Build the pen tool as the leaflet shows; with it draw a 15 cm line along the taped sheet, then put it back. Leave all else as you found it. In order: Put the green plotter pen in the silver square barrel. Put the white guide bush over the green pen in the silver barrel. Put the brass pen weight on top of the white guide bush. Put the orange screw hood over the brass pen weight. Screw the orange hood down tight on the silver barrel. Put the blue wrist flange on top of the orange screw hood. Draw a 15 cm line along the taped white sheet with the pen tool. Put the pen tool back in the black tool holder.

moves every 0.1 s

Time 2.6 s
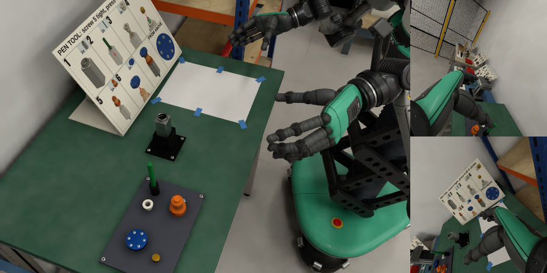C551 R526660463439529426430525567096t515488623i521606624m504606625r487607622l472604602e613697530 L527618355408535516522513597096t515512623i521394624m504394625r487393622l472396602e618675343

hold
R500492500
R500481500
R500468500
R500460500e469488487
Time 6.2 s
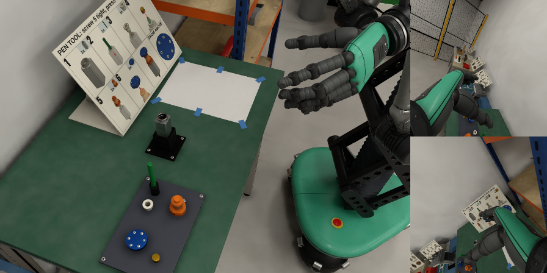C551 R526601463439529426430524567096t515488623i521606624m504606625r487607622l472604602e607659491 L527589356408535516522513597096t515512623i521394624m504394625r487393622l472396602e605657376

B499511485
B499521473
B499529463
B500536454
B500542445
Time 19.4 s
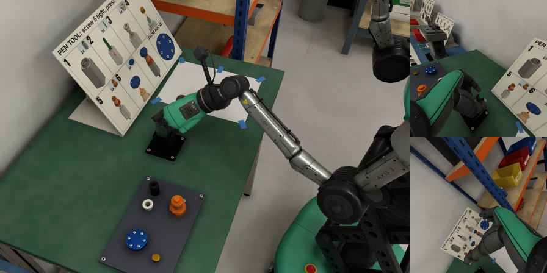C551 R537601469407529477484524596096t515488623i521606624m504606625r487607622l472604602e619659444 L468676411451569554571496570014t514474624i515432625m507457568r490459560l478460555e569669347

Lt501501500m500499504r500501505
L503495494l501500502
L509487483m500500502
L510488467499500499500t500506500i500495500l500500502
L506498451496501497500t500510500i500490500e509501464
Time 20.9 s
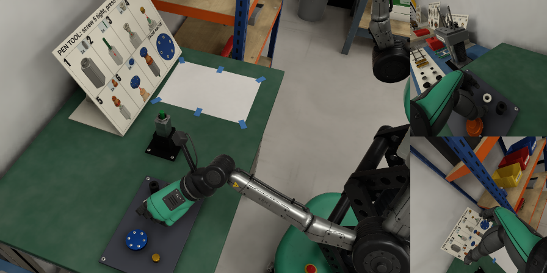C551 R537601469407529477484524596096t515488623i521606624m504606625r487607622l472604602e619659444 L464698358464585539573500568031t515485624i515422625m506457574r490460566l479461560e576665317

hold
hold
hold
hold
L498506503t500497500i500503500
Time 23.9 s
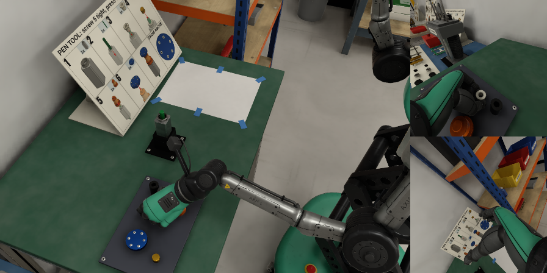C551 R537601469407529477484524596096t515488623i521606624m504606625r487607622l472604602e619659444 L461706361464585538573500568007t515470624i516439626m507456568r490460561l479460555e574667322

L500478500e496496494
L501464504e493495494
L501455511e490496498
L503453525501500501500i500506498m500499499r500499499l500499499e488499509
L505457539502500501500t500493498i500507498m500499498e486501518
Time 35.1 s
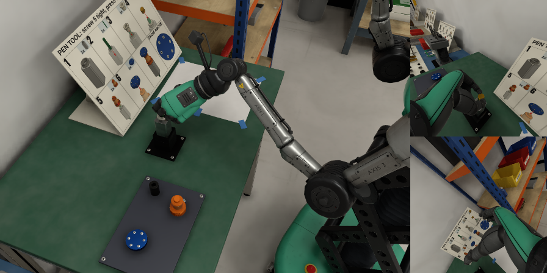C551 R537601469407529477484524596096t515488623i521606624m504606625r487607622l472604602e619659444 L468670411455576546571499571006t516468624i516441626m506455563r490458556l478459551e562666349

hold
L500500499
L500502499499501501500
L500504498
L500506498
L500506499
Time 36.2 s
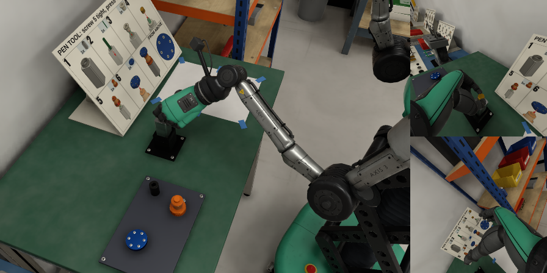C551 R537601469407529477484524596096t515488623i521606624m504606625r487607622l472604602e619659444 L468674411455576546572500570006t516468624i516441626m506455563r490458556l478459551e564667347

hold
hold
Lt501490498i502509497m500500501
Lt500501501i500495501m500503511r500500501
Lt500517503i501481503m499496536r500500503l500500501
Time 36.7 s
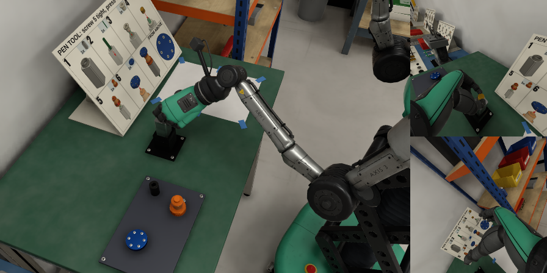C551 R537601469407529477484524596096t515488623i521606624m504606625r487607622l472604602e619659444 L468674411455576546572500570006t515468624i516439626m507456566r490457556l478459551e564667348

Lt499534501i503463500m498463557r500501503
Lt500538498i507462497m496442547r500501505l500501504
Li506475496m500446523l501502507
Lt501514497i505488498m504471504
Li502496499m503488500r500500502
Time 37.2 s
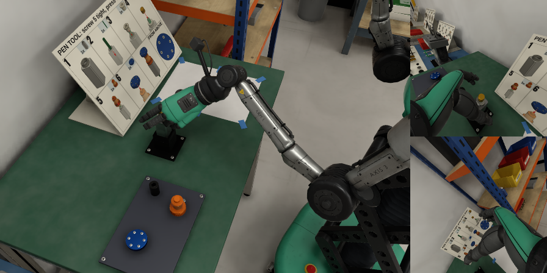C551 R537601469407529477484524596096t515488623i521606624m504606625r487607622l472604602e619659444 L468674411455576546572500570096t515510624i523395624m505398626r490459562l479461558e563667348

Lr500500502l500500502
Li500501501m501500500r500501504
L504494494t500495501i500506501m500507500
L509485485t500489501i500511501m500511500
L513484470496501497500t500488501i500513500m500511500e502500478
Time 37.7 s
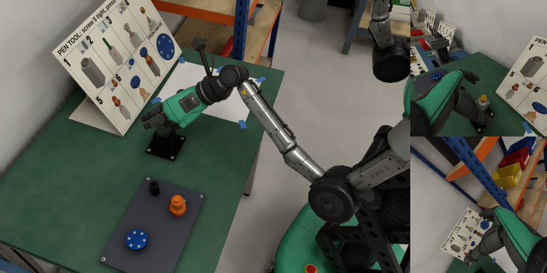C551 R537601469407529477484524596096t515488623i521606624m504606625r487607622l472604602e619659444 L470671408455576546571500570091t515507624i523402626m506401626r490460566l478461560e564667346

L513492456490504492500t500487500i500511500m500512500e499498470
L510503447483506487500t500488500i500511500m500512500e495494467
L507512444478508482500t500487500i500511500m500512500e490490469
L506516444476509480500t500496500i500502500m500501500e487487471
L505518444475509479500t500492500i500504500m500503499r500500498l501500498e487485472
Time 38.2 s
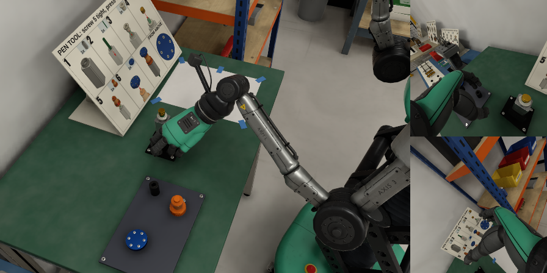C551 R537601469407529477484524596096t515488623i521606624m504606625r487607622l472604602e619659444 L476674382478594525579502562056t515488624i523418625m506418626r490460566l478461560e562664330

L506522447477508482500t500497500m500503500r500501500l501500500
L505527452483506486500t500498500i500502500m500503500r500501500
L505532465490504491500t500494499i500505499m500506499r500500499l500500499
L503531480495501496500t500501500i500501500m500501500r500499500l500500501
L502523492l500500501
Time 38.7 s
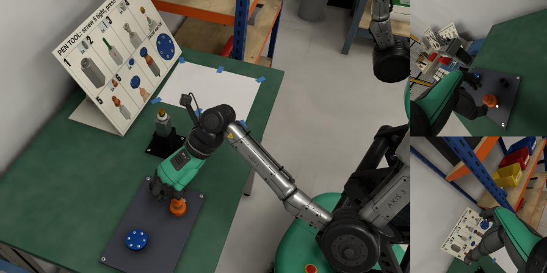C551 R537601469407529477484524596096t515488623i521606624m504606625r487607622l472604602e619659444 L479686362500600501585500553046t515483624i523422625m506422625r490460565l479461559e563660320

L501512498t500503500i500498500r500500501l500500501
Li500499500
hold
hold
L500506500t500496500i500503500m500503500
L500512500501500501500t500495500i500505500m500505500
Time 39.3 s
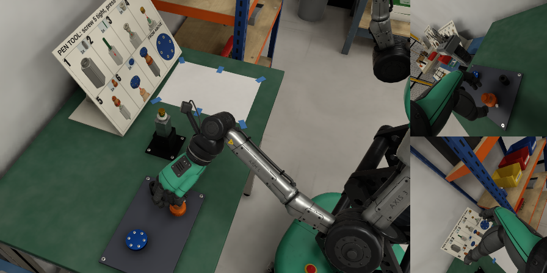C551 R537601469407529477484524596096t515488623i521606624m504606625r487607622l472604602e619659444 L479691361500600500584500554050t515485624i524421625m506421625r490460566l478461560e564661319

L500516500t500495500i500505500m500505500
L500516500i500501500m500501500
L500514500t500492499i500504499m500503499r500500498l500500498
L500510500t500501500i500501500m500501500r500500501l501500500
L500505500t500496500i500504500m500504500r500500499l501500499
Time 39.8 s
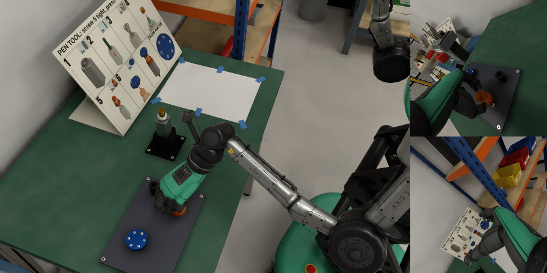C551 R537601469407529477484524596096t515488623i521606624m504606625r487607622l472604602e619659444 L479699361499600501584500554035t515477624i523427625m506427625r490460565l479461559e566662320

Lt500503501i500499501m500500501r500500501l500500501
Li500499500m500499500
Lt500499500i500502500m500503500
Lt500495500i500506500m500505500
Li500505500m500505500
Lt500495500i500505500m500505500
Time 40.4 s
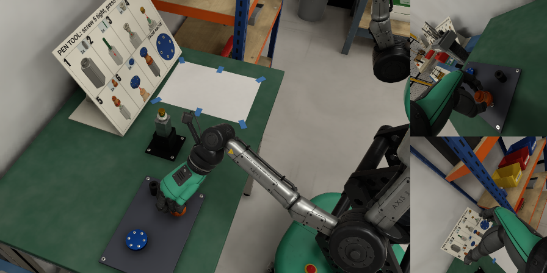C551 R537601469407529477484524596096t515488623i521606624m504606625r487607622l472604602e619659444 L479699361499600501584500554028t515475624i524432626m506432625r490460566l478461560e566662320

Lt500496500i500505500m500505500
Lt500498500i500505500m500505500
Lt499501500i500505500m500500499
Lt500496499i500502499m500503499
Lt501488497i499504498m500505498r500500498l501500498
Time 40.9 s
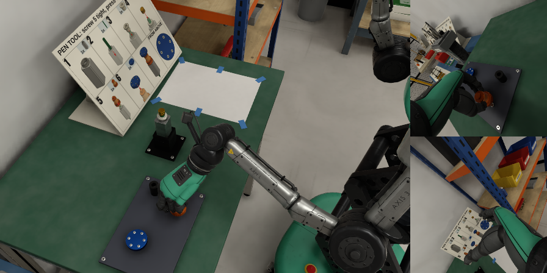C551 R537601469407529477484524596096t515488623i521606624m504606625r487607622l472604602e619659444 L479699361499600501584500554024t515475625i524437626m506435625r490460566l478461560e566662320

Lt501485496i499504498m500507498r500500497
Li499505499r500500497l501500497
Lr500500497
L500494500t501488497r500500497l501500497
L500484500i499506498r500500497
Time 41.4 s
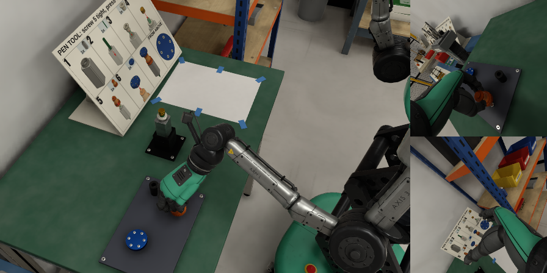C551 R537601469407529477484524596096t515488623i521606624m504606625r487607622l472604602e619659444 L479699361499600501584500554022t515472624i524436626m507435626r490460562l479461556e566662320

L499472504e489495500
L498462512500499500500r500499497l500500498
L494457526500493500500
L491459540500485500500t501487497m499507497r500499498l500500498
L490466546500481499500t501486496i499506498m499508497r499499498l500499498
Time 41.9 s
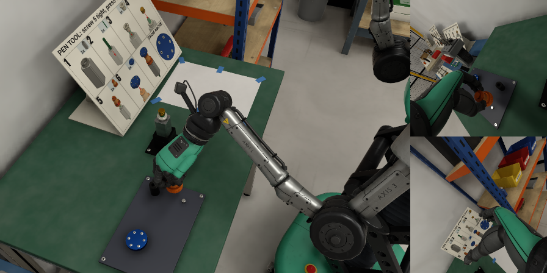C551 R537601469407529477484524596096t515488623i521606624m504606625r487607622l472604602e619659444 L477681370499600501579500562022t515472624i524437625m506435625r491459558l479461553e556660329

L490472543499482499500t501484496i499507498
L490476536499484500500t502483495i499508498m500509497r500499499e486493564
L490475537500483501500r500498499l500499499e501494583
L491473544501480500500t501483495e505481597
L491472552500481500500e499464587
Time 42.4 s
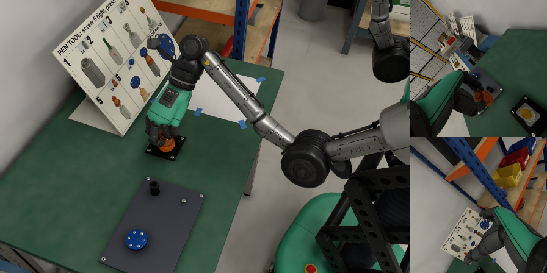C551 R537601469407529477484524596096t515488623i521606624m504606625r487607622l472604602e619659444 L471668390499600502554499584021t516472624i524437625m506435625r490457556l478459551e550654366

L491478554499486500500e492456563
L491487547499491500500
L492496535
L495501522500499501500
L498502510
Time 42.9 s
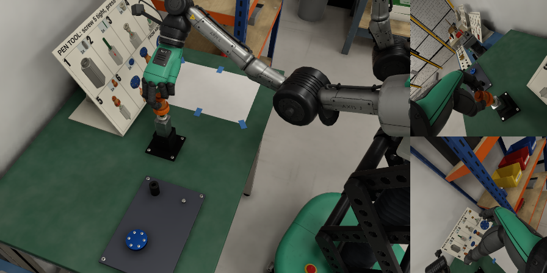C551 R537601469407529477484524596096t515488623i521606624m504606625r487607622l472604602e619659444 L467662411500600500541500591021t515472624i524437625m506435626r490457556l478459551e546636387

hold
hold
hold
L500501499
L499502500
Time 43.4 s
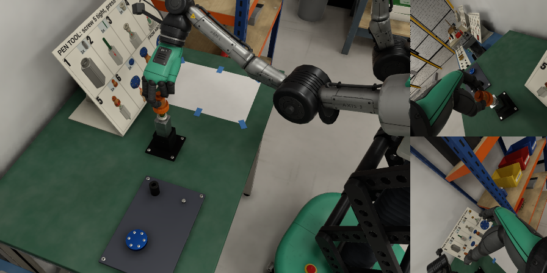C551 R537601469407529477484524596096t515488623i521606624m504606625r487607622l472604602e619659444 L467662412499600500542500591021t515472624i524437625m506435626r490457556l478459551e546636387

L499504500501500500500
L500505500
L501506500
L500506501
L500506500
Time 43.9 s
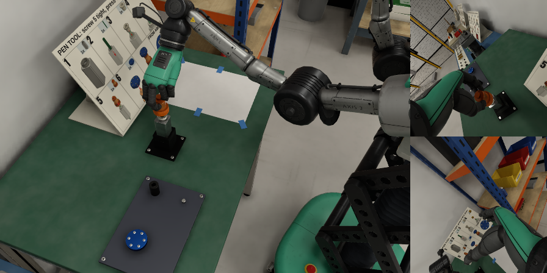C551 R537601469407529477484524596096t515488623i521606624m504606625r487607622l472604602e619659444 L467665412499600501541499591021t515472624i524437625m506435626r490457556l478459551e546637387

L500506500
L500505500
L500506500
L501506500
L501506500
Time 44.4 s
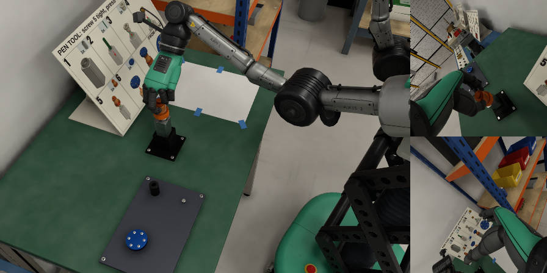C551 R537601469407529477484524596096t515488623i521606624m504606625r487607622l472604602e619659444 L467668412499600501542499591021t515472624i524437625m506435626r490457556l478459551e547638387

L500505500
L500505500
L500505500
hold
hold
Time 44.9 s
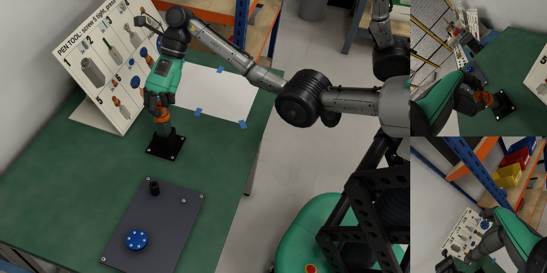C551 R537601469407529477484524596096t515488623i521606624m504606625r487607622l472604602e619659444 L467671412499600501542499591021t515472624i524437625m506435625r490457556l478459551e547638386

hold
hold
hold
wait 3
L500499499500512500500e501513488
L500500500499527499500t502484495i498509497l500499500
